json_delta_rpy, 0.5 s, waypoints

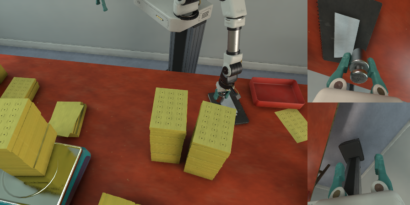R 339 -220 1037, 0 0 -100, 0 -100 0, 72. L 135 564 846, 0 -1 -100, 87 -49 0, 37. Camera 796 901 1693, -35 -48 -80, -80 60 -1

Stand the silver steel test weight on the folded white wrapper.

{"right": {"position": {"x": 0.0, "y": -0.2, "z": -0.3}}, "left": {"position": {"x": -31.5, "y": 38.3, "z": -3.1}, "rotation": {"roll": 0.7, "pitch": 0.2, "yaw": 1.0}, "grip": 0.37}}
